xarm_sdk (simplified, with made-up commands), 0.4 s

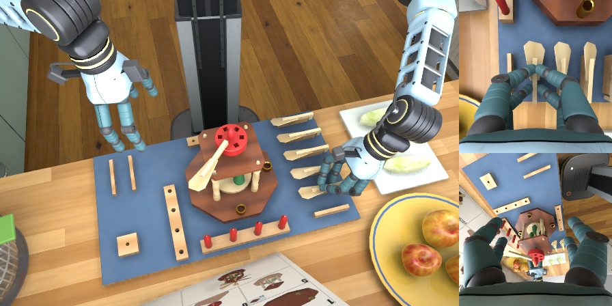R 509 -138 243, 3 17 -98, -99 14 0, 99, tips 19 -58 131, 19 58 131, -19 58 131, -19 -58 131. L 574 234 51, 8 -44 -89, -98 -18 0, 0, tips 19 6 130, 19 -6 131, -19 -11 130, -19 9 130. Base. Camera 886 -4 738, -51 4 -86, 8 100 0
right.set_servo_cartesian([508.9, -138.3, 243.0, -179.9, 10.2, -98.2])
right.set_gripper_position(754)
right.move_thumb(18.9, -57.7, 130.7)
right.move_index(18.6, 57.6, 131.2)
right.move_middle(-18.6, 57.9, 131.2)
right.move_ring(-18.6, -58.1, 131.2)
left.set_servo_cartesian([574.3, 233.6, 50.8, -179.8, -26.9, -80.0])
left.set_gripper_position(0)
left.move_thumb(18.6, 5.5, 130.5)
left.move_index(18.6, -5.7, 130.7)
left.move_middle(-18.6, -10.7, 130.0)
left.move_ring(-18.6, 8.8, 130.2)
base.move(0.0, 0.0, 0.0)

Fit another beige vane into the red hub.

right.set_servo_cartesian([508.7, -138.2, 243.0, -179.9, 10.2, -98.2])
right.set_gripper_position(752)
right.move_thumb(18.9, -57.8, 130.7)
right.move_index(18.6, 57.0, 131.2)
right.move_middle(-18.6, 57.5, 131.2)
right.move_ring(-18.6, -57.6, 131.2)
left.set_servo_cartesian([574.5, 234.7, 91.0, -180.0, -27.5, -71.8])
left.move_thumb(18.6, -2.3, 127.1)
left.move_index(18.6, 7.3, 124.5)
left.move_middle(-18.6, 0.6, 125.7)
left.move_ring(-18.6, -2.0, 125.7)
